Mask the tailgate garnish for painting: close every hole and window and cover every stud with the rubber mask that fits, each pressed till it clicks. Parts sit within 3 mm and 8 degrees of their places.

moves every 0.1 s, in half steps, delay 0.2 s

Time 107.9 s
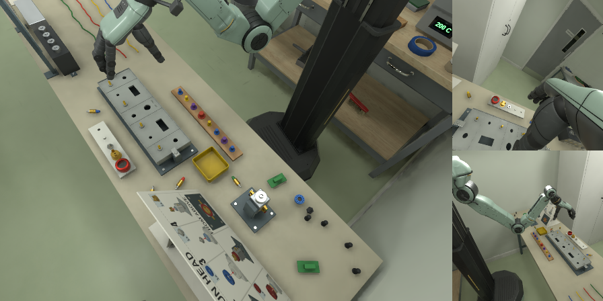C561 R444624378500600500410500456115t519487648i527625649m505626650r484626645e524628420

hold
Rm500498500
Ri497500500m500477498r500488501
Ri495500500m501448482r500451492
Ri493500499m502437455r502431465
Rm502456451r503443438
Rm502482466r504475447
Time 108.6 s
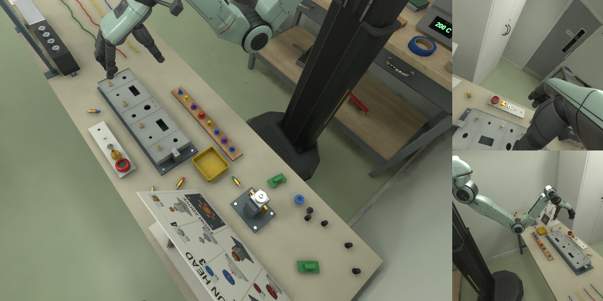C561 R444624378500600500410500456104t519487648i524625649m505596645r484605646e524628420

Rm501496487
Rm500499493r500500492
Ri500501500m500500495
R514500508498500502500t500503501i500497500m500500496
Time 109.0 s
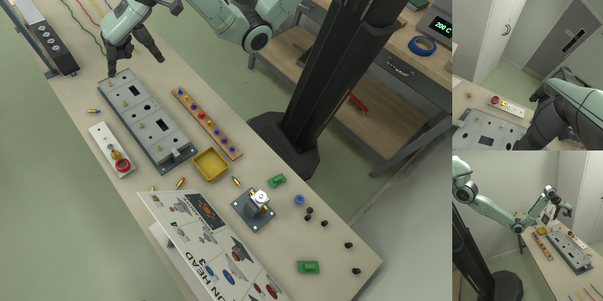C561 R444624378500600500410500456081t520487647i520621650m508553595r487548582e524628420

R536500517496500509500t500507501i500493500
R563500532496500511500t500510501i500491500
R586500544497498507500t500510500i500491500
R595506551497498505500t500510500i500490500
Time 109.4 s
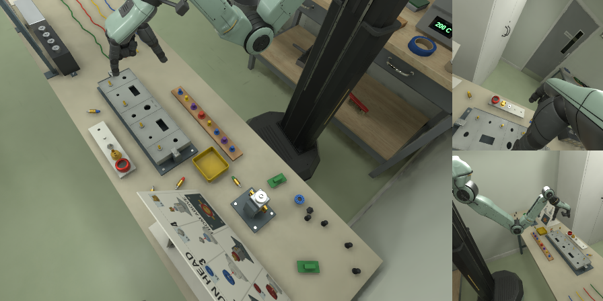C561 R449624380496600498411495456072t520493649i520615650m508553590r487548580e531634423

R595518551t500510500i500490500
R589540548t500511500i500490500
R582560543500498498500t500511500i500490500
R566582534t500511500i500489500
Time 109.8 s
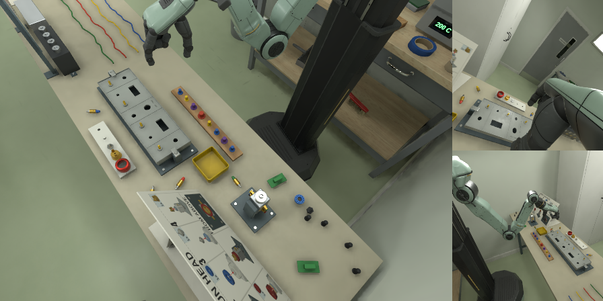C561 R470627391491600496411490455052t520506649i520602650m508553590r487548580e547645431

R545598524502498498500t500510500i500489500
R525608513t500510500i500489500
R510614508501500496500t500510500i500495500
R503614504501500496500t500499500
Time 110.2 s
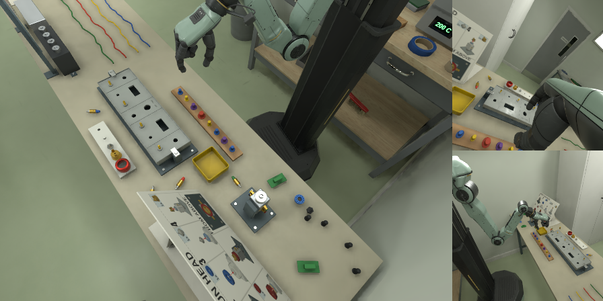C561 R482643397492600496412491454034t520518649i520590650m508553590r487548580e566651439

R500612500t500510498i501487497m500500498r500500498
R500604500502498500500t500501500i500498500m500500501r499500500
R500590500t500504500m500500501r500500501
R500570500500500500500t501508499i501495499m500500499r500500499
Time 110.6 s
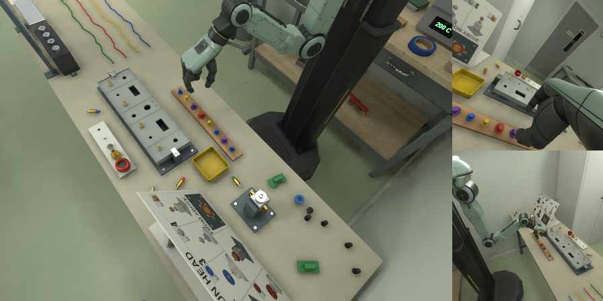C561 R483668398495600497412494453023t520525649i520582649m508553589r487548579e581654446

R500550500t502521495i503480494m500499496r500500496
R500530500500500500500t499499500i499503500m500500501r500500501
R500512500t499492502m500500502r500500502
Ri498513503
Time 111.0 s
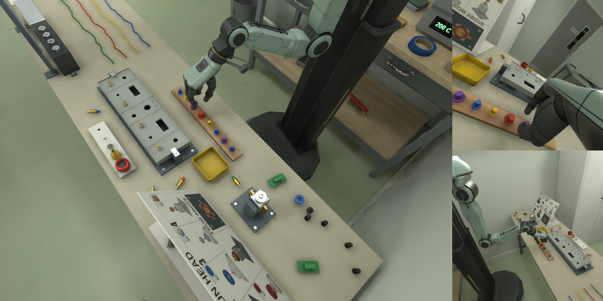C561 R483685398496600498412495453000t521541646i522568646m508552587r486548577e587654448

hold
hold
R498502492
R500506478
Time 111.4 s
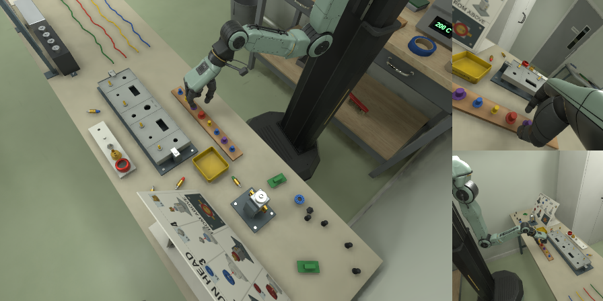C561 R483686398496600498412495453018t520530649i520582650m508552589r486548580e587654448

R501516471
R501526473
R501530484
R501526494
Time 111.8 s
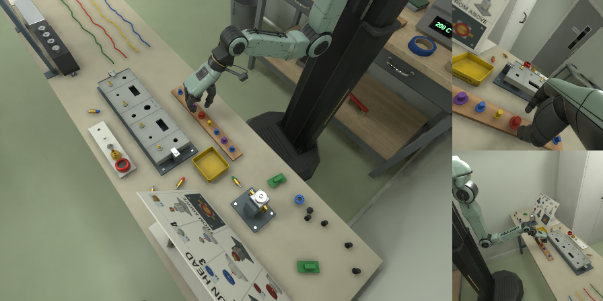C561 R483688393496600498412495453019t520529649i520582650m508552589r486548580e586654448

R500518500
R500508502
hold
hold
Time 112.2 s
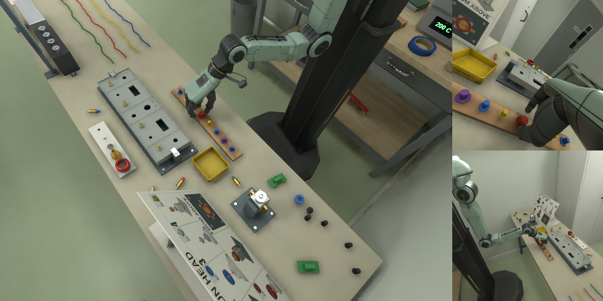C561 R483693392496600498412495453019t520529649i520582650m508552589r486548580e586654448

R500500500t500502500
R502502500t500505500i500497500
R502506500t500506500i500496500
Rt500505500
Rt500504500i501496500
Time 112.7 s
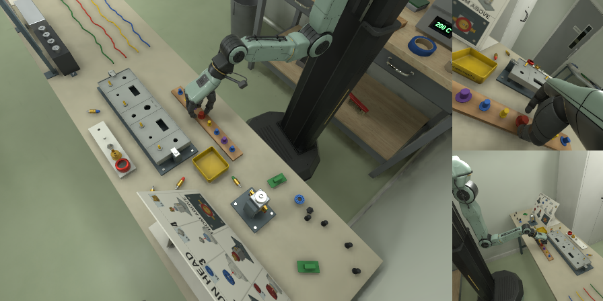C561 R484694392495600497412495453015t520533649i520581650m508552589r486548580e587654448

Rt500504500i501496500
Rt499504500i500496500
Rt499500500i500496500
Ri500496500
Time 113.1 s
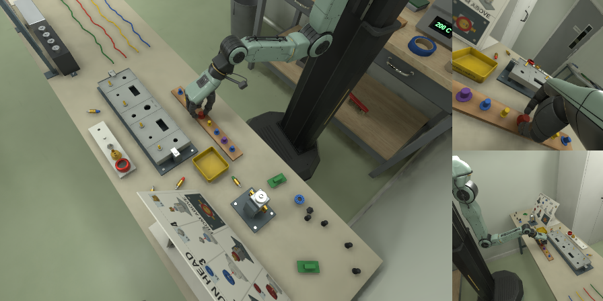C561 R484694392495600498412495453007t519538649i521575650m508552589r486548580e587654448

Ri500496500
Rt501502500i500501500
R500494500t501509498i501495499m500500499r500500499
R500486500t502516495i502489496m500500496r500500496
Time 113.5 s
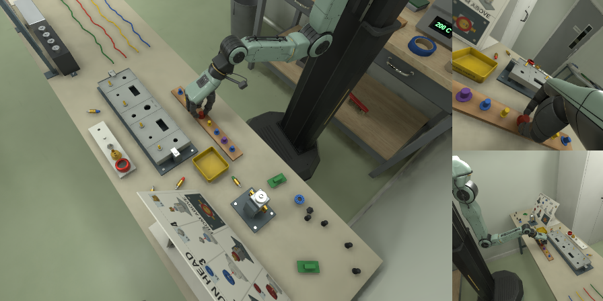C561 R484694392495600498412495453007t519536649i521573650m508552589r486548580e587654448

R500470500t502518494i503483494
R496454501m500500496r500500496
R480438500t502517495i503483494m500500496r500500497
R458432502i502483494m500500496r500500497
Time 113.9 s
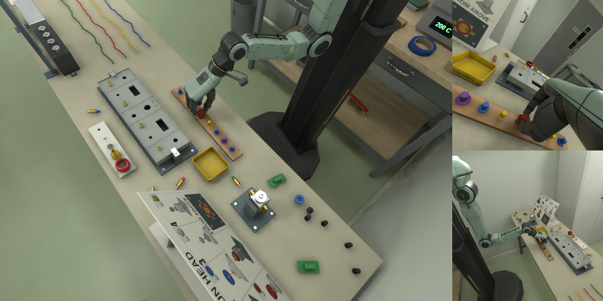C561 R483688392495600497412494453003t519540648i522572650m508552585r486548575e586654447

R427450502502500500500m500500496r500501497
R403476503
R394492502m500500496r500501497
R395496504
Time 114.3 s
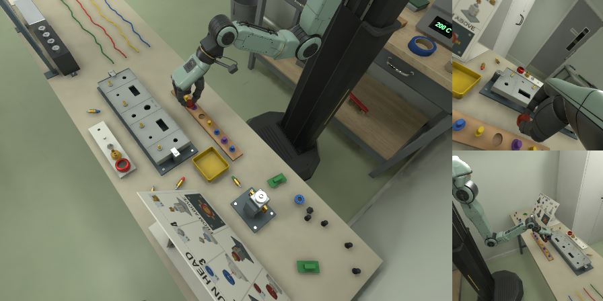C561 R469677393495600498412495452003t519540648i521572650m508553580r486549572e570652441

R399498503m500501497r500501497
R401498505
R411502503
R427508502m500501499r500501499
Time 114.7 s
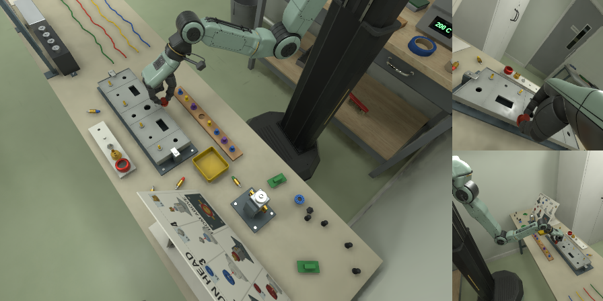C561 R446677394496600498412496452004t519540648i521572650m508553577r486550568e550647437

R451516501
R474520501
R492514500
R500506500
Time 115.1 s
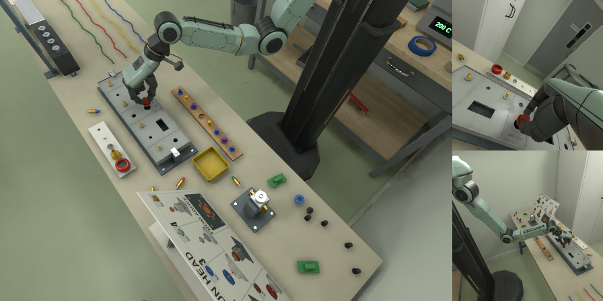C561 R434680394496600498412496452004t519540648i521572650m508554576r486551567e541643435

hold
hold
R500504500496500501500
R500510502492500500500
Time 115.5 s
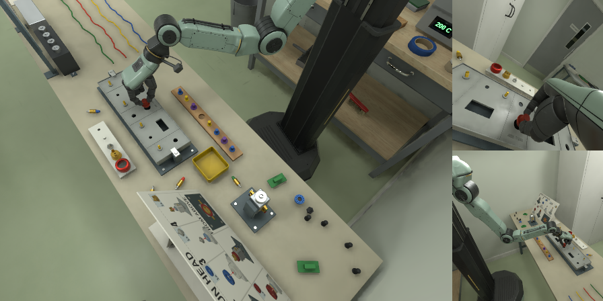C561 R434681394495600498412495453004t519540648i521572650m508554576r486551567e542643436

R501514504
R498514502
R500516500
R500516498
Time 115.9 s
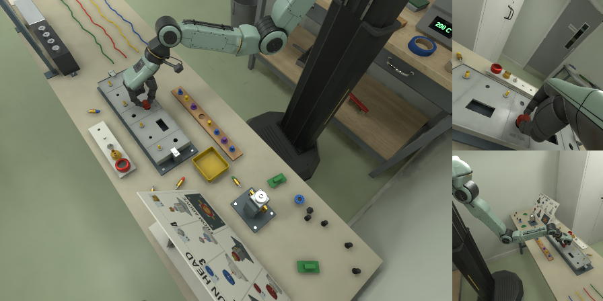C561 R434683394496600495412494453004t519540648i521572650m508554576r486551567e542643436

R500514500
R500514500
R500518500
R500522500
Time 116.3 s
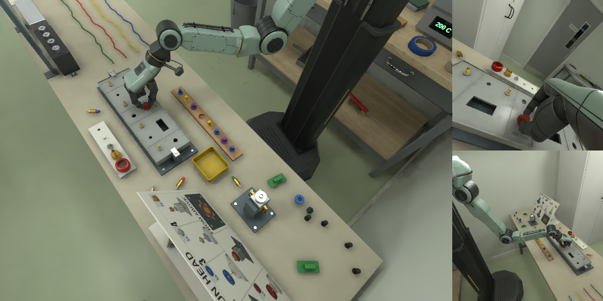C561 R434686394495600494412493453004t519539649i521571649m508554576r486551567e543644437

hold
hold
R500518500t502514496i502488496
R500512500t501505499i501496499
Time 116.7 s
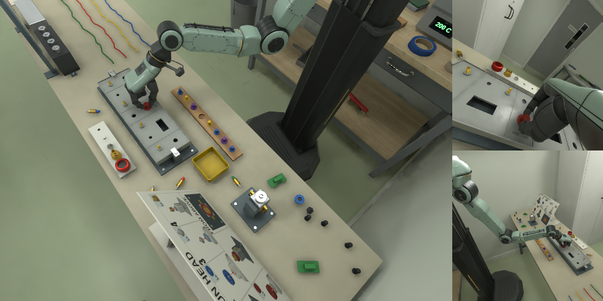C561 R434686394495600494412493453004t519539648i521571649m508554576r486551567e543644437

R500506500t500499500i500501500
R500502500
R500500500t500499500i500501500
R500494500
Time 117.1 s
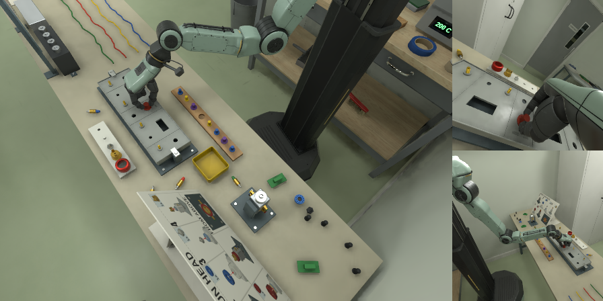C561 R434686394496600495412493453007t519538649i521573650m508554576r486551567e543644437

R504476499t500497500i499503500
R514458497t501495500i499505500m500498503r500499503
R543456492i499506500m500499504r500499506
R577464485t500498500i499503500m500499509r500499506
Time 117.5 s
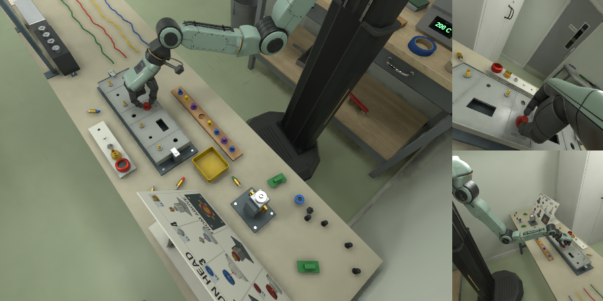C561 R434682394495600495412493453010t519536649i521575650m508554576r486551567e543644437

R596480479i500501500m500501506r500499507
R604494478502500500500m500500504r500499506
R608500477m500500503r500499505
R608500479502500498500
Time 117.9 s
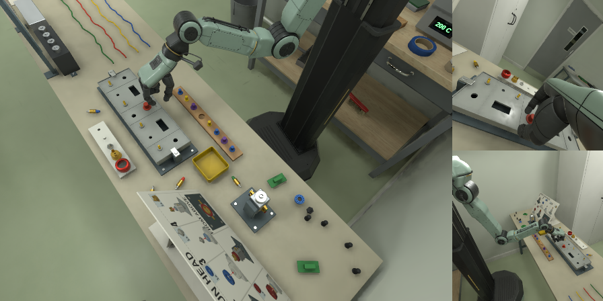C561 R452676391495600495412493453015t519532649i520579650m508553584r487550576e554648437

R608502479504498497500m499500503
R606506477m499500503
R598524479
R586544481502500498500
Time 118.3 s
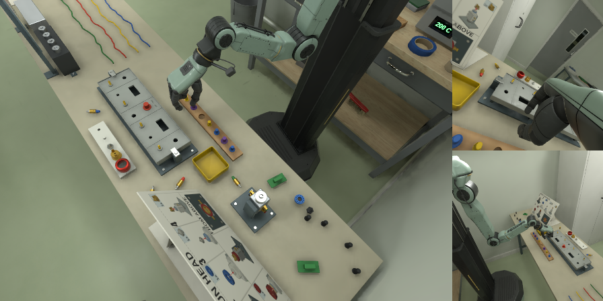C561 R475676386494600497412494453014t519532649i521579650m508553587r487549580e572653441

R557560487m500500501
R526568495
R508558498
R502542500
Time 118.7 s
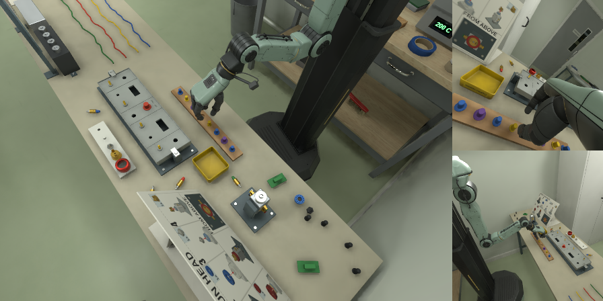C561 R491686383495600498412495453014t519532649i521579650m508552589r487549580e586654447

R502520500
hold
hold
hold
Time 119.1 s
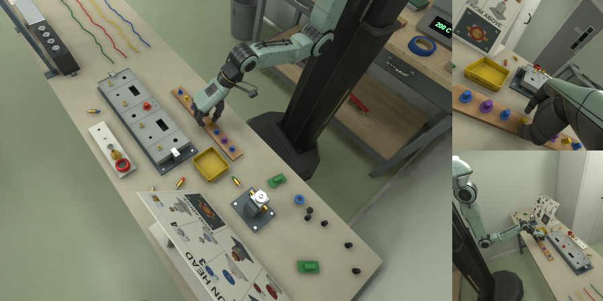C561 R491693383496600498412495453014t519532649i521579650m508552589r487549580e588654449

R498504500t500502500
R498506500t500505500i500496500
R500504500t500505500
Rt500505500i500496500
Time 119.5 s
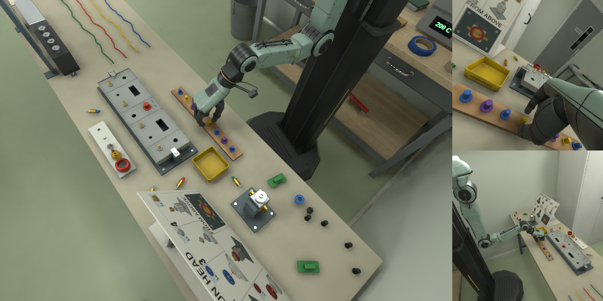C561 R491694383496600497412495452012t519535649i521579650m508552589r487549580e588654449

Rt500505500i500496500
Rt500504500i500496500
Rt500505500i500496500
Rt500505500i501496500
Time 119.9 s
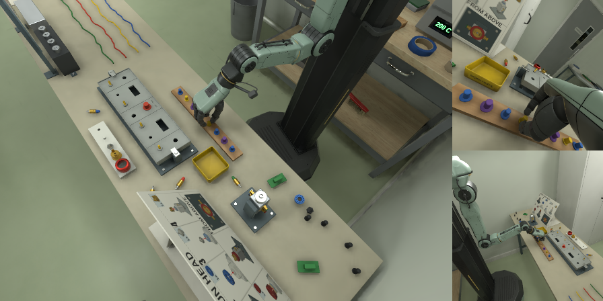C561 R491694383496600497412495452003t519541649i521573650m508552589r487549580e588654449

Rt500502500i501496500
Rt501504499i501496499
R500496498t501510496i501490496m500500497r500500497
R500486498t502517494i502485494m500500496
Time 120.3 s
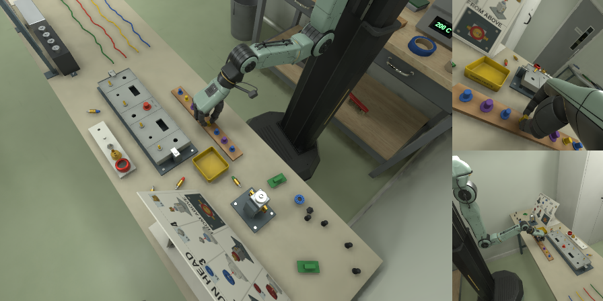C561 R491694383496600497412495452000t519543649i522571650m508552590r487549580e588654449

R500468500t502518493i502485494r500500496
R496450499t502518494m500500496r500500497
R476434490m500500496r500500497
R451430481m500500496r500500497
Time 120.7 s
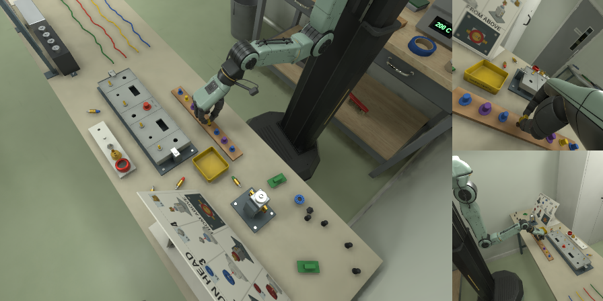C561 R491689382495600497412495452000t519544648i522569649m508553586r487549576e588654449

R424452468m500500496r500501497
R402480458502500500500
R396494457m500500497r500501497
R398498457t503517494m500500497r500501497
